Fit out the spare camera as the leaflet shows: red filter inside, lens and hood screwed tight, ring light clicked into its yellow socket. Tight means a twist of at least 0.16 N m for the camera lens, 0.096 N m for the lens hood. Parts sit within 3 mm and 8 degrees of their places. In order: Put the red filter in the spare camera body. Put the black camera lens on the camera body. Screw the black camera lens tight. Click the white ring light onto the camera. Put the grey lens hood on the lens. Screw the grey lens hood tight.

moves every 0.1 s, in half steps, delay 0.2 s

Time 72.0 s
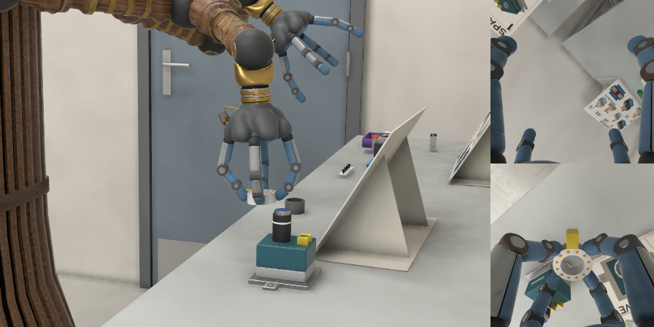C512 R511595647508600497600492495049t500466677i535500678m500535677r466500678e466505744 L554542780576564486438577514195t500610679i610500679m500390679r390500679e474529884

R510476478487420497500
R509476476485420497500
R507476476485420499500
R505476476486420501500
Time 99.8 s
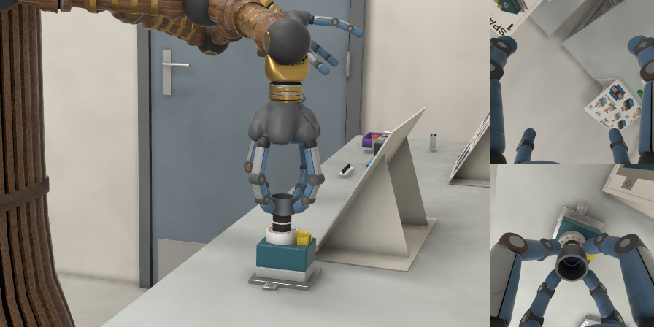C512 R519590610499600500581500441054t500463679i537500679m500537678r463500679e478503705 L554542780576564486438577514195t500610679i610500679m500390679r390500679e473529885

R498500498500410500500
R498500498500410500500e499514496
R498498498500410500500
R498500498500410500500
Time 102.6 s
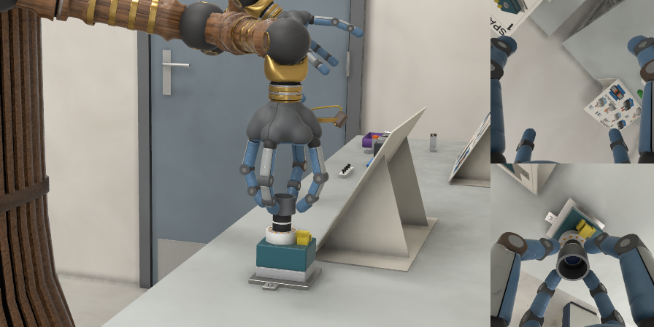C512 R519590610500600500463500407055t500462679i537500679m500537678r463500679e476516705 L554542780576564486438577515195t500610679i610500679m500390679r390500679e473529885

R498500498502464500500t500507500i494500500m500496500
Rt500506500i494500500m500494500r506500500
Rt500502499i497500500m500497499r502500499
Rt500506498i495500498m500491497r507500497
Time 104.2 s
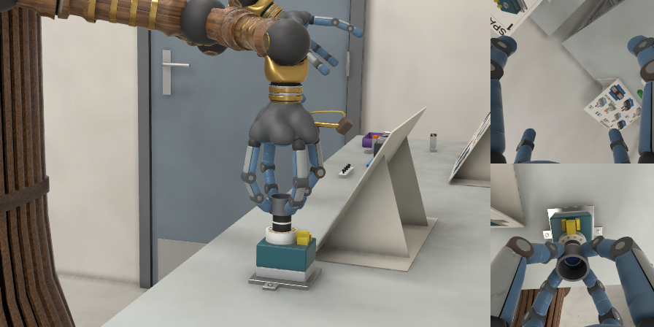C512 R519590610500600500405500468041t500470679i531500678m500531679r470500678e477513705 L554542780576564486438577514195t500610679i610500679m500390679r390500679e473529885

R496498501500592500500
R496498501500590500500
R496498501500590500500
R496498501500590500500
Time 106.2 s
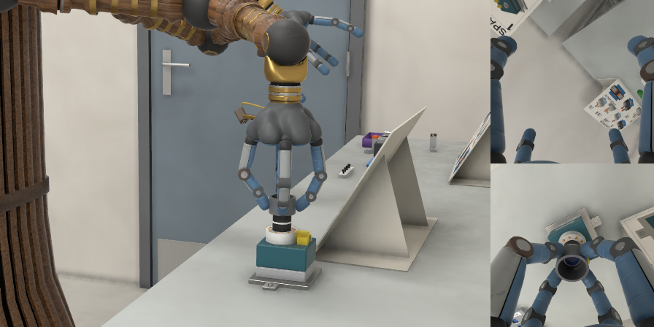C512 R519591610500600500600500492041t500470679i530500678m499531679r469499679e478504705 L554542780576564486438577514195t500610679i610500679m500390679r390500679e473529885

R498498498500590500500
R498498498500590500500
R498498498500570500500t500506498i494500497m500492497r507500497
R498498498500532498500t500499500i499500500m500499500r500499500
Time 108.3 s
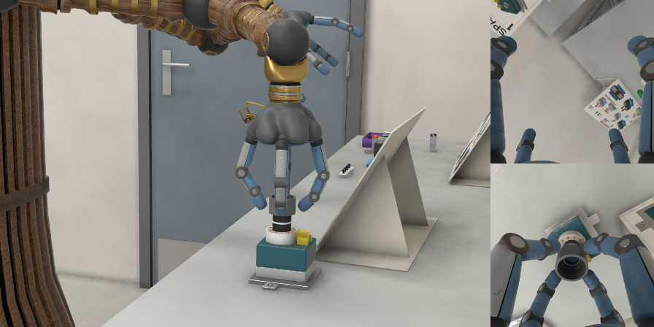C512 R519590610500600500600500499055t500463679i537500679m500537679r463500679e478504705 L554542780576564486438577514195t500610679i610500679m500390679r390500679e473529885

R496500499500408500500
R496498499500410500500
R498498500500410500500e499514496
R498498498500410500500
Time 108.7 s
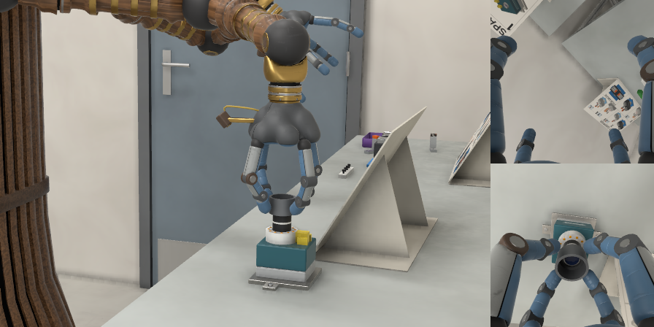C512 R519590610500600500576500565055t500463679i537500679m500537679r463500679e478504705 L554542780576564486438577514195t500610679i610500679m500390679r390500679e473529885

R498500498500410500500
R498500498500410500500
R496500499500410500500
R496498499500410500500
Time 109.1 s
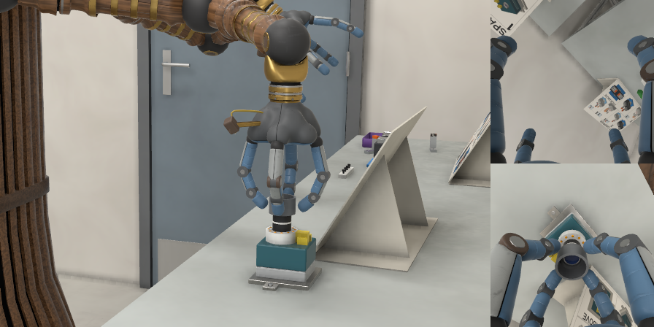C512 R519590610500600500516500599055t500463679i537500679m500537679r463500679e478506705 L554542780576564486438577514195t500610679i610500679m500390679r390500679e473529885

R498498498500410498500e498516498
R498500498500410498500
R496500499500410500500
R498498498500410500500
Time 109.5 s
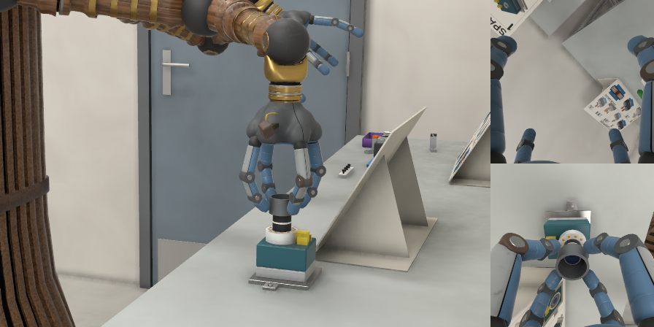C512 R519590610500600500448500585055t500463679i537500679m500537679r463500679e477508705 L554542780576564486438577514195t500610679i610500679m500390679r390500679e473529885

R498498498500410500500
R498500498500410500500
R498500498500410500500e497528495
R496498499500410500500
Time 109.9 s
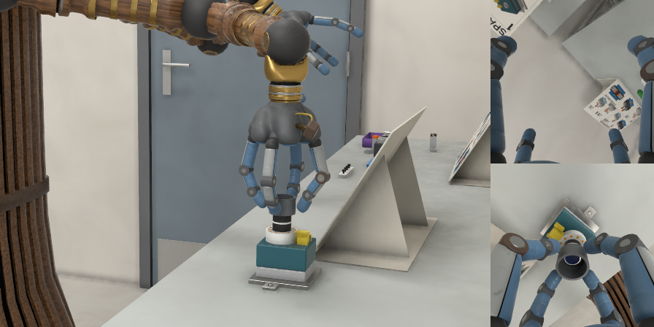C512 R519590610500600500405500531055t500463679i537500679m500537679r463500679e477509705 L554542780576564486438577514195t500610679i610500679m500390679r390500679e473529885

R496500501502410500500
R498498498502410498500e497516495
R498500498500410500500
R498500498500408500500
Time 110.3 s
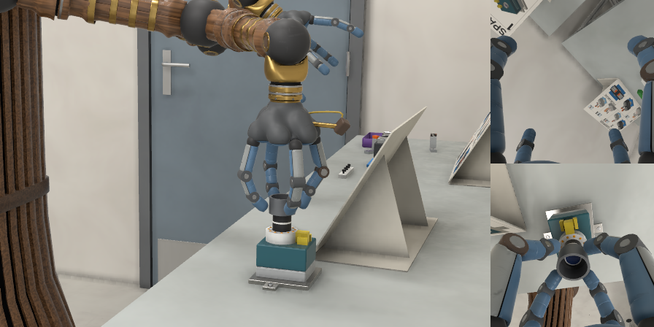C512 R519590611500600500408500462055t500463679i537500679m500537679r463500679e477513705 L554542780576564486438577514195t500610679i610500679m500390679r390500679e474529885

R498500498500406500500
R496498499500406500500e496526491
R498498498502406500500e492538489
R498500498502418500500t500506499i495500500m500494499r505500500
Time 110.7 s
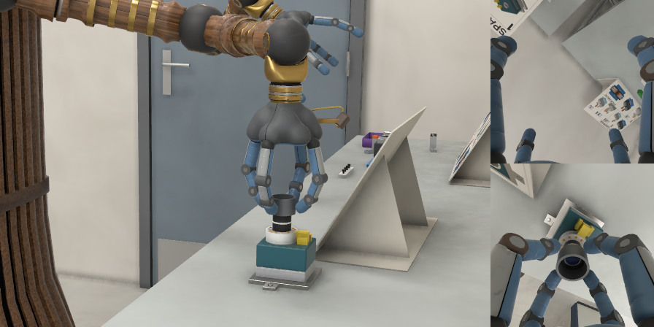C512 R519590610500600500457500410055t500463679i537500679m500537679r463500679e476517705 L554542780576564486438577514195t500610679i610500679m500390679r390500679e473529885

R498500498500444500500
R496500499500468500500t500506500m500494500r506500500
Rt500505500i495500500m500495500r506500500
R498498498t500504500i495500500m501500500r506500500
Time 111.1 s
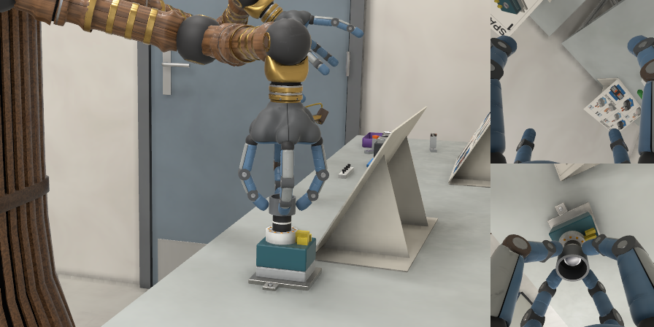C512 R519590610499600500509500400046t500468679i533500679m499533679r467500679e475523705 L554542780576564486438577515195t500610679i610500679m500390679r390500679e473529885

Rt500503498i495500497m501494497r505500497
Rt500506497i490500495m501489495r510500495
R498500498500522500500t500506496m501488494r510500494
R498498498500562500500t500507497i489500495m501487495r511500495
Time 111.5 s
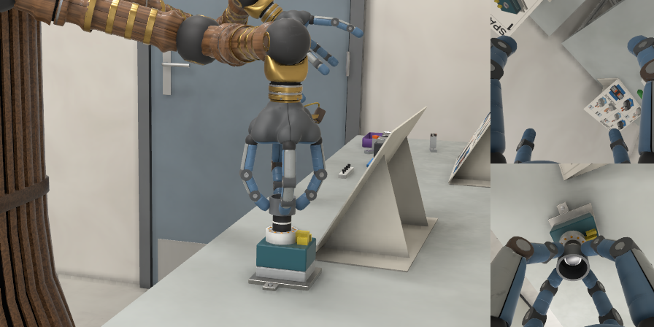C512 R519590610499600500511500401043t500470679i531500679m499532679r469500679e475523704 L554542780576564486438577514195t500610679i610500679m500390679r390500679e473529885

R498498498500588498500t500508496i487501494m500486494r513500494
R498498498500594498500t500509496i486501494m500486494r514500494
R498498498500594500500e507470496
R498498498500592500500
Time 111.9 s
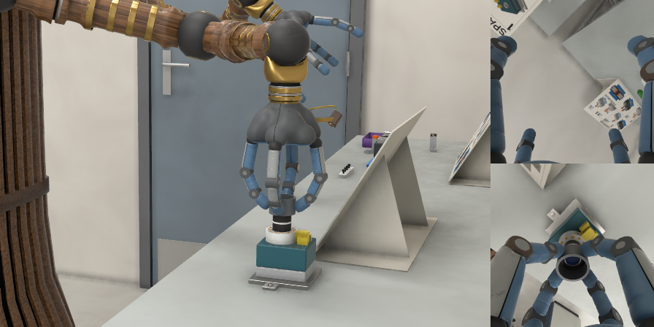C512 R519591610500600500462500407041t500470678i531499678m500531678r470500678e475521705 L554542780576564486438577514195t500610679i610500679m500390679r390500679e473529885

R498498498500592500500e504474499
R498498498500590500500
R498498498500590500500
R496498501500590500500
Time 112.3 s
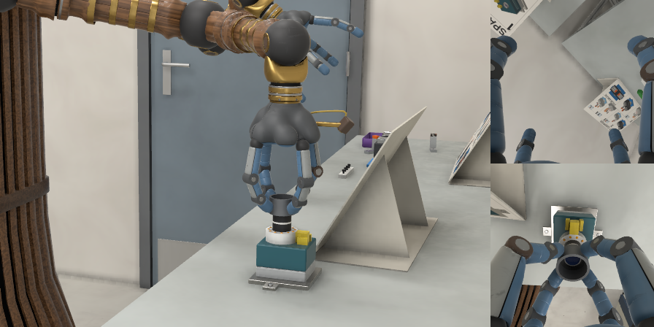C512 R519591610500600500410500456041t500470678i531499678m500531678r470500678e476514705 L554542780576564486438577515195t500610679i610500679m500390679r390500679e473529885

R496498501500590500500
R496498499500590500500
R496498499500590500500
R496498501500592500500
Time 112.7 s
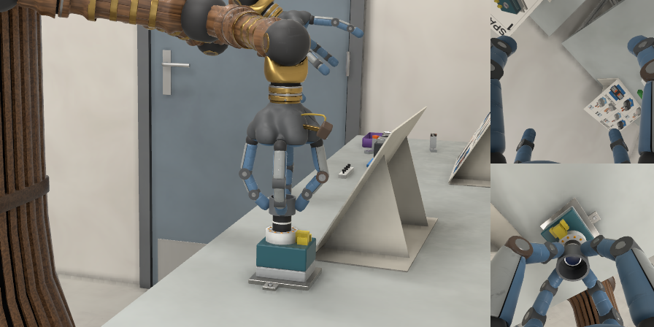C512 R519591610500600500403500524041t500470678i531499678m500531678r470500678e477511705 L554542780576564486438577515195t500610679i610500679m500390679r390500679e473529885

R496498501500592500500i486502494m499486494r513499494
R496498501500590500500
R496498501500590500500
R496498501500590500500
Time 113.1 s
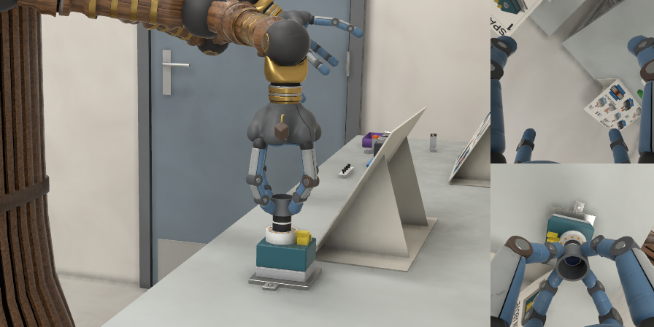C512 R519591610500600500442500582041t500470678i531499678m500531678r470500678e477508705 L554542780576564486438577515195t500610679i610500679m500390679r390500679e473529885

R496498501500590500500
R498498500502590500500
R498498500502590500500
R496498501500590500500
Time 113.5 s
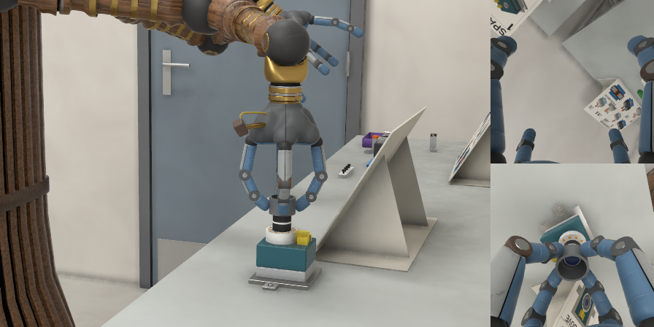C512 R519591610500600499509501600041t500470678i531499678m499530678r470499679e477506706 L554542780576564486438577515195t500610679i610500679m500390679r390500679e473529885

R496498501500590500500e500502498
R498498500500590500500
R498498500500592500500m501487495r514501494
R498498500502592500500
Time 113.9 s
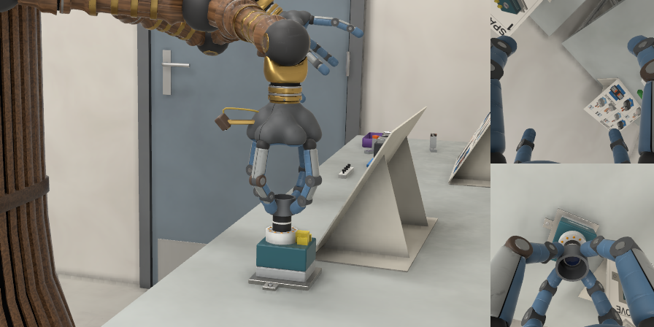C512 R519591610500600499572501570041t500470678i530499678m499531678r470499679e478505705 L554542780576564486438577514195t500610679i610500679m500390679r390500679e473529885

R498498500502590498500
R498498500500590500500
R498498500500590500500
R498498500500590500500e499506496
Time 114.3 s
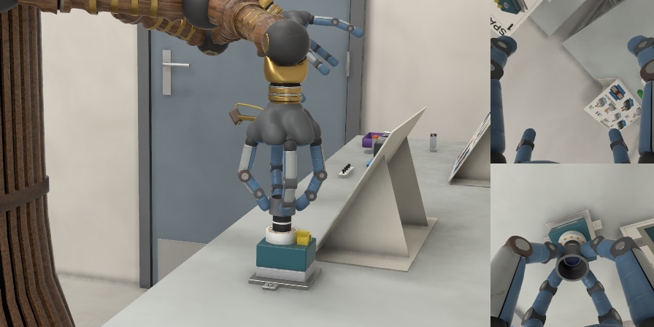C512 R519591610500600500600500506041t500470678i530500678m499531679r469500679e478504705 L554542780576564486438577515195t500610679i610500679m500390679r390500679e473529885

R498498500502590500500
R498498498502590500500
R498498498500590500500t500508496i488501495m501488495r513501494
R498498500500562500500t500504499i495500498m500494498r506500498
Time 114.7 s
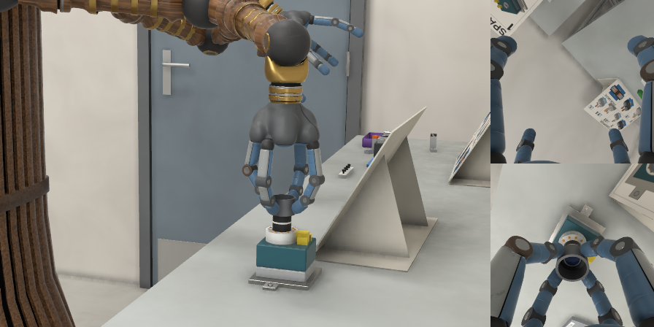C512 R519591610499600500580501440041t500470678i530500678m499531679r469500679e478504705 L554542780576564486438577515195t500610679i610500679m500390679r390500679e473529885

R498498500500524498500t500499500i500501500m499500500r499500500
Ri501500500m500501500
Rt500498500i502500500m500502500r498500500
Rt500498500i502500500m501502500r498500500
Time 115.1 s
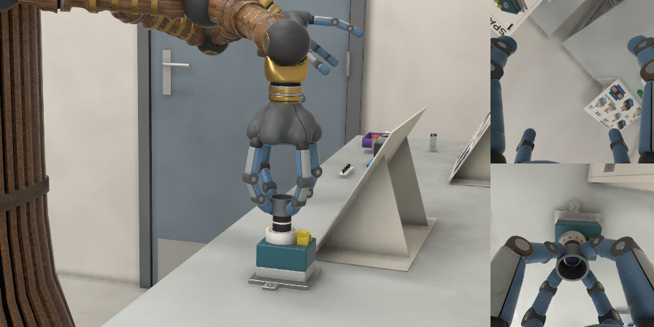C512 R519591610500600500552500415043t500469679i531500679m498532679r468500679e478503705 L554542780576564486438577514195t500610679i610500679m500390679r390500679e473529885

Rt500496500i504500500m501503500r497500500
Rt500496500i504500500m501504499r496500499
hold
Rt500498500i502500500m501502500r498500500
hold
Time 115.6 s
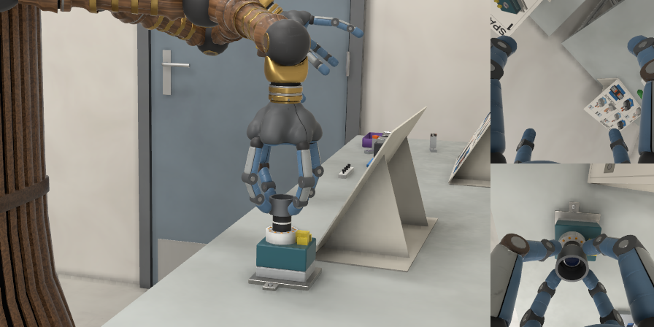C512 R519591611500600500553500415052t500464679i535500679m499536679r464500679e478503705 L554542780576564486438577514195t500610679i610500679m500390679r390500679e473529885

R498498498500472500500i501500500
R498498498500432500500
R496500499500412500500
R496500499500408500500
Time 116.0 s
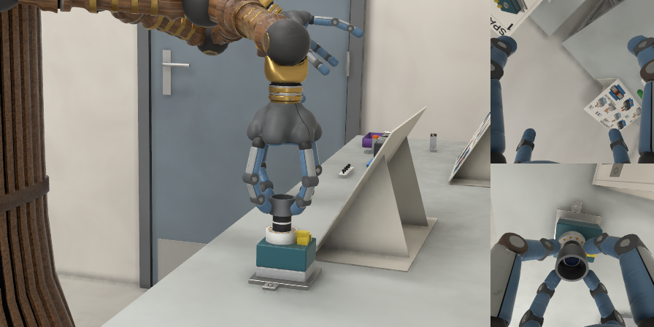C512 R519590610500600500566500425055t500463679i537500679m500538679r462500679e478503705 L554542780576564486438577514195t500610679i610500679m500390679r390500679e473529885

R498498498500408500500e499514496
R498498498500410500500
R498500498500410500500
R498500498500408500500
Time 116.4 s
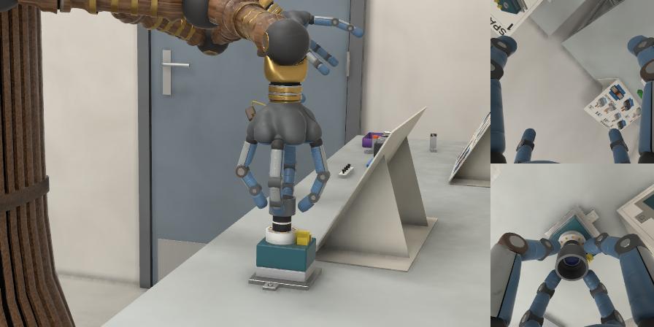C512 R519590610500600500599500486055t500463679i537500679m500538679r463500679e478504705 L554542780576564486438577514195t500610679i610500679m500390679r390500679e473529885

R498500498500408500500
R498498498500408500500
R496498499500416500500t500504500i496500500m500496500r504500500
R496498499500438500500t500505500i491500500m500495500r505500500
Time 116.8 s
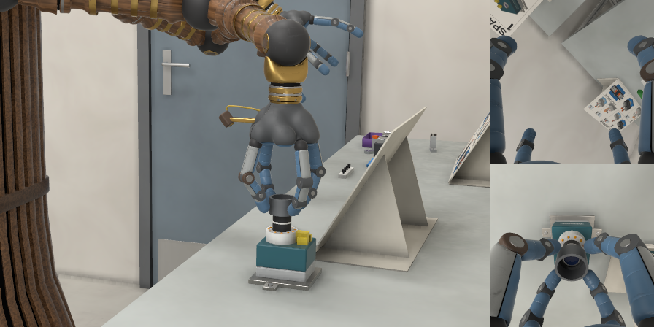C512 R519591610500600500584500555055t500463679i537500679m500538679r463500679e478505705 L554542780576564486438577514195t500610679i610500679m500390679r390500679e473529885

R498498498500462500500i495500500m500495500r506500500
R498498498500482500500t500505500i495500500m500494500r506500500
Rt500501500i499500500m500494500r506500500
Rt500501499i497500499m500498499r503500499
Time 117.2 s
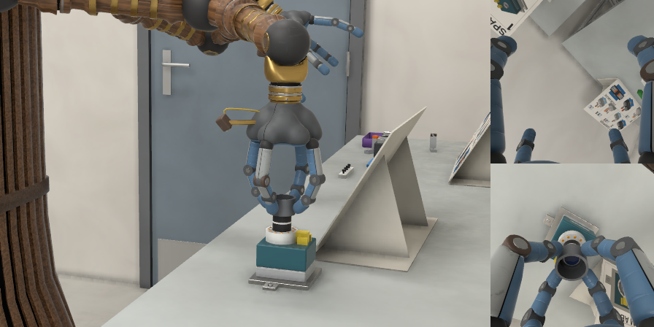C512 R519590610500600500554500584046t500467679i532500679m500533679r467500679e478505705 L554542780576564486438577514195t500610679i610500679m500390679r390500679e473529885

R498500500t500505497i491500496m500493496r508500496
Rt500509496i486500494m500488494r513500493
R498500498500502500500t500511495i484500492m500486493r515500492
R498498498500528500500t500510496i485500493m500487494
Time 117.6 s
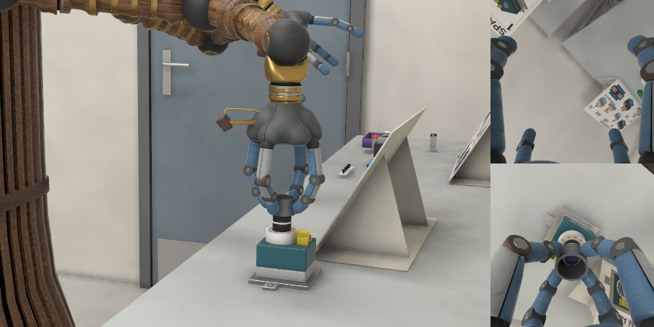C512 R519591610500600500553500585043t500468678i531500679m500530679r469500679e478505705 L554542780576564486438577514195t500610679i610500679m500390679r390500679e473529885

R498498498500564500500e499506496
R498498498500582498500
R498498498500586498500
R498498498500588500500
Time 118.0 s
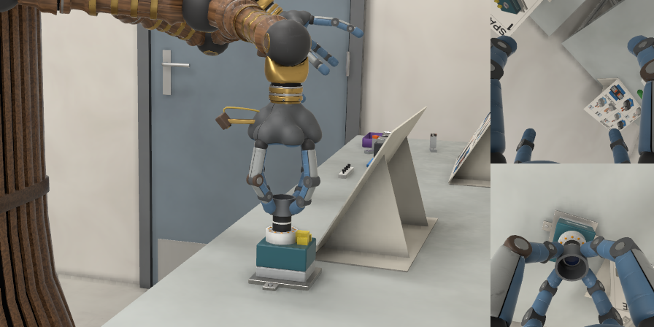C512 R519591610499600500578501563041t500469678i530500678m500530678r469500678e478505705 L554542780576564486438577514195t500610679i610500679m500390679r390500679e473529885

R498498498500588500500
R496498499500586500500
R496498499500586498500
R496498501500580498500
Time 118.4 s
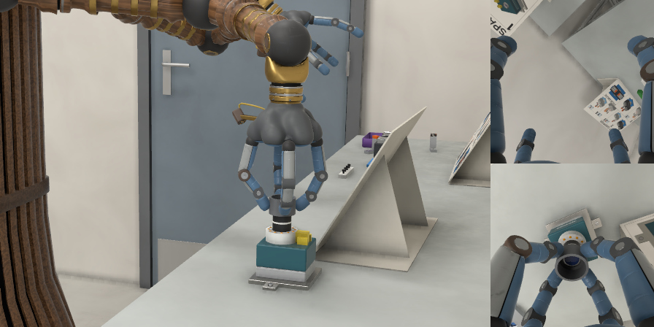C512 R519591610499600500600501500041t500469678i530500678m500530678r469500678e478504705 L554542780576564486438577515195t500610679i610500679m500390679r390500679e473529885

R496498501500570500500
R498498500502558500500m497487494r514496493
R498498498502550500500i486505494m493487494r514492494
R496498499500534500500i487509494m490488494r515488493
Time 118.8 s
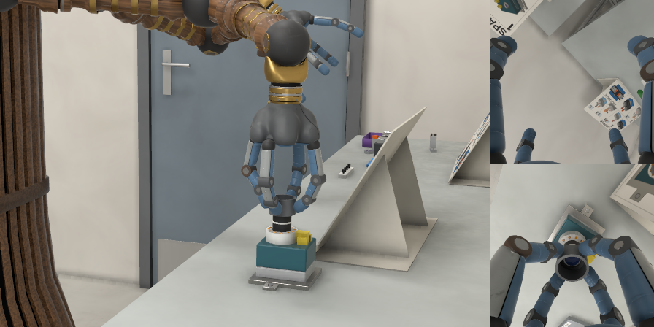C512 R519591610500600500584500446041t500469678i529495678m505530678r469506678e478503705 L554542780576564486438577515195t500610679i610500679m500390679r390500679e473529885

Ri488513495m487488495r515484494
Ri489516495m486488495
hold
R496498499500500500500m485489495r516483493
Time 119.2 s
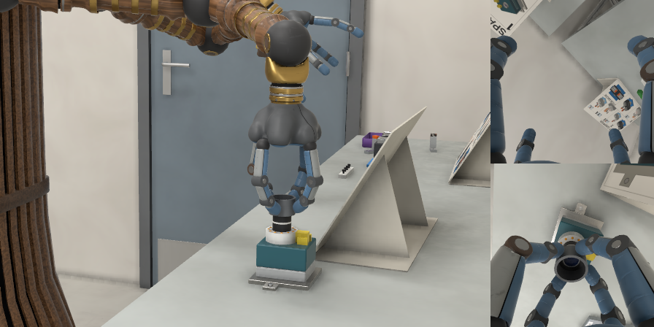C512 R520591611500600500573500431040t500470678i528492678m507529678r469509678e478502705 L554542780576564486438577514195t500610679i610500679m500390679r390500679e473529885

hold
Ri490504495
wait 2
Rt500505498i495502498m496495498r508496497
Rt500501500i500501500m501500500r501500500
Rt500499500i501500500m500501500r499500500
R496500499t500498500i501500500m499501500r498499500
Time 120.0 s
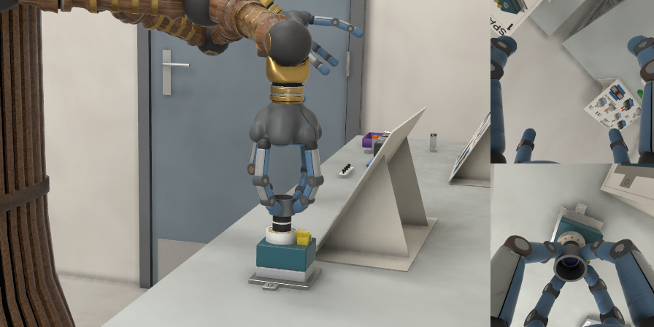C512 R520591610500600500574500433040t500469679i528503678m506529678r468508679e478502705 L554542780576564486438577514195t500610679i610500679m500390679r390500679e473529885

Rt500497500i502500500m498502500r497498500
Rt500497500i502500500m498502500r497498500
Rt500497500i504500500m498504500r496498500
Rr497499500
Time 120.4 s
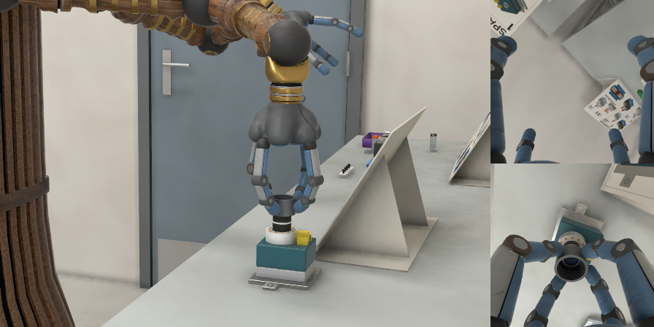C512 R520591611500600500573500432045t500467679i530503678m507531678r466509679e478502705 L554542780576564486438577514195t500610679i610500679m500390679r390500679e473529885

Rr498500500
Rt500499500i503499500m498502500r500497500
Ri503498500m496502500r500495500
Rr500494500
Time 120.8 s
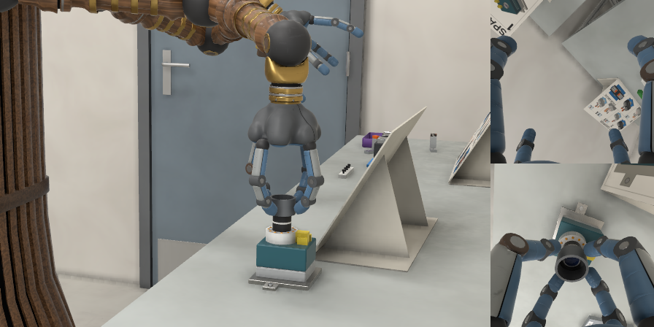C512 R519591610499600500573500431052t500464679i534503678m505535678r462507679e478502705 L554542780576564486438577515195t500610679i610500679m500390679r390500679e473529885

Ri502498501m497501501
Rr500498500
Rr500499500
R496486499500502500500t500494500i506499500m499506500r495499500
R495464497500504500500t500490500i510500500m499510500r490499500
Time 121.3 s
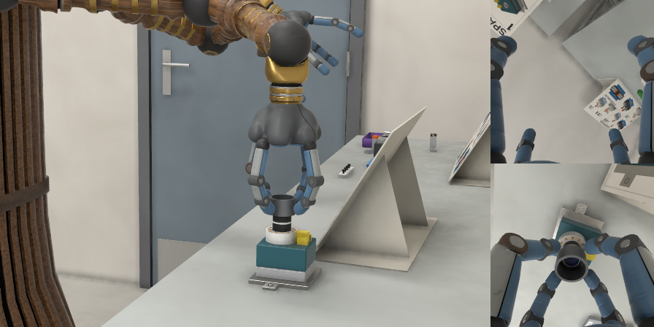C512 R520591611499600500573500431054t500463679i537501679m501537679r463501679e478502705 L554542780576564486438577514195t500610679i610500679m500390679r390500679e473529885

R489444494496502491500
R478432490489500478500i506500500
R463438487481500467500t500498500
R449456480476502460500
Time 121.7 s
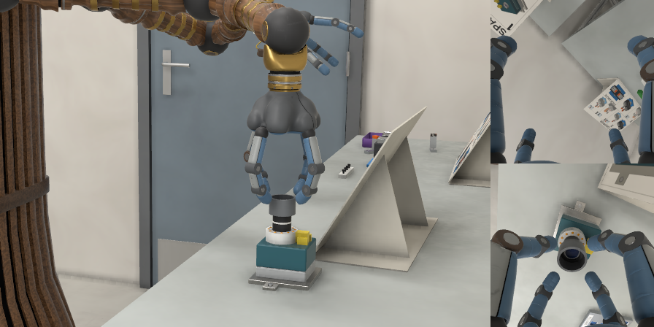C512 R519584610502600498572497430070t500455679i545500679m500545679r455500679e478498707 L554542780576564486438577515195t500610679i610500679m500390679r390500679e473529885

R442470475473502457500
R441480471471502457500e488488543
R441488473472506461500e490476533
R442490475472508463500e492486522
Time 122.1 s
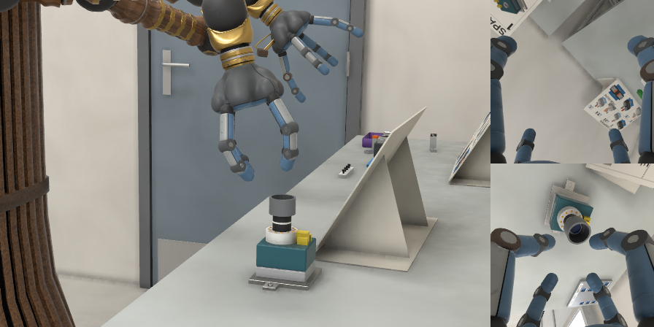C512 R510573606532593482566465433074t500453679i547500679m500547679r453500679e475492720 L554542780576564486438577514195t500610679i610500679m500390679r390500679e473529885

R429490472472510463500e497524513
R415486464472512463500
R406480458479514476500
R401480455490518492500
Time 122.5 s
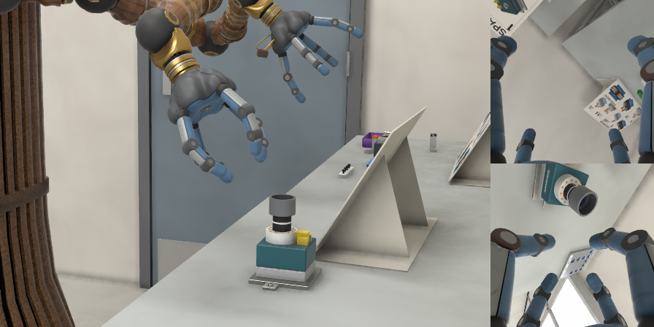C512 R497570599555574461547434441075t500453679i547500679m500547679r453500679e474491725 L554542780576564486438577515195t500610679i610500679m500390679r390500679e474529885

R401478455498518498500
R399478453500518502500
R399480455500518502500
R401482455500518502500
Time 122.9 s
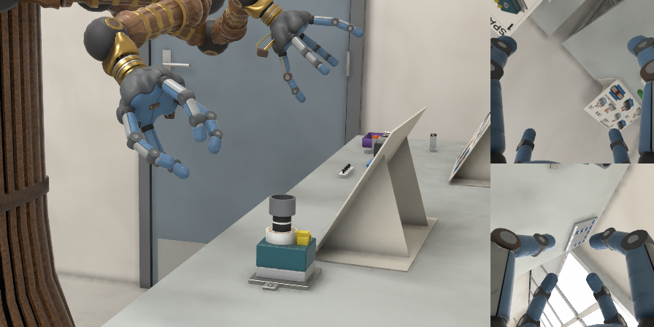C512 R476564589557563447532424444075t500453679i547500679m500547679r453500679e476497719 L554542780576564486438577514195t500610679i610500679m500390679r390500679e474529885

R408484458499516504500
R417486462497514505500e504514450
R434490468497510505500
R451492477499508504500
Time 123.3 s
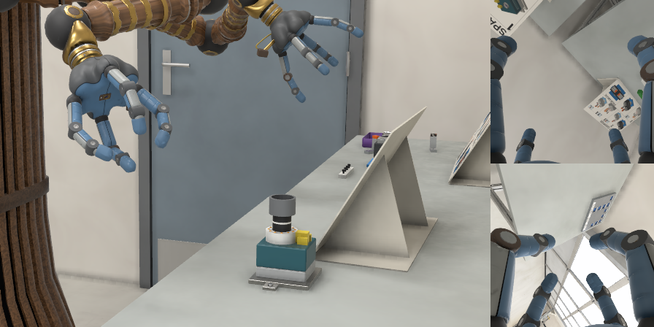C512 R454560579548564440526424440075t500453679i547500679m500547679r453500679e478496705 L554542780576564486438577515195t500610679i610500679m500390679r390500679e474529885

R469496486
hold
hold
hold
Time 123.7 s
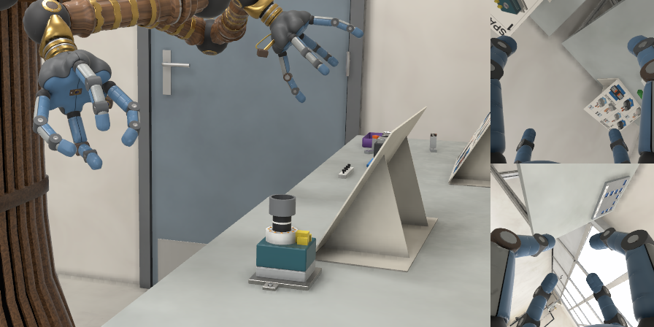C512 R443558574542564436525424440075t500453679i547500679m500547679r453500679e479498697 L554542780576564486438577515195t500610679i610500679m500390679r390500679e473529885

hold
hold
hold
hold
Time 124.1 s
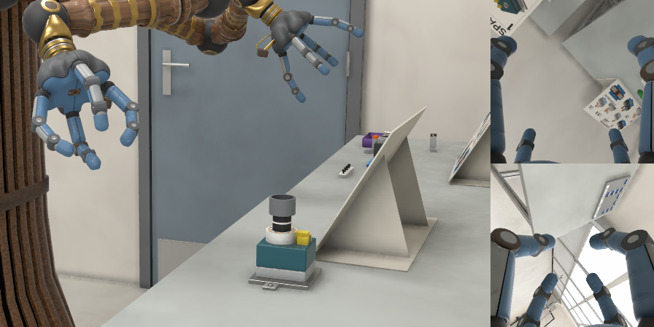C512 R443558574542564436525424440075t500453679i547500679m500547679r453500679e479498697 L554542780576564486438577514195t500610679i610500679m500390679r390500679e473529885

hold
hold
hold
hold
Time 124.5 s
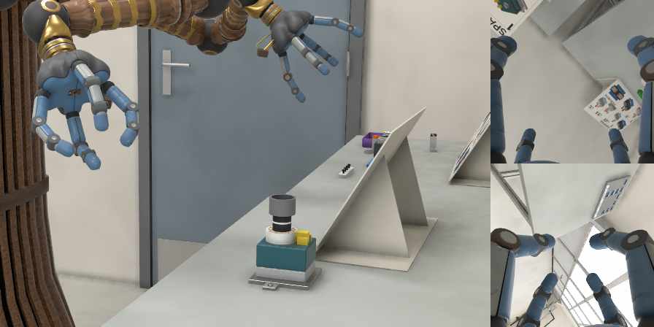C512 R443558574542564436525424440075t500453679i547500679m500547679r453500679e479498697 L554542780576564486438577515195t500610679i610500679m500390679r390500679e473529885

hold
hold
hold
hold
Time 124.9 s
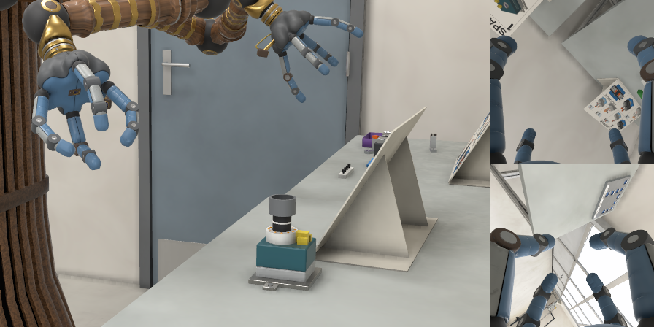C512 R443558574542564436525424440075t500453679i547500679m500547679r453500679e479498697 L554542780576564486438577514195t500610679i610500679m500390679r390500679e473529885

done
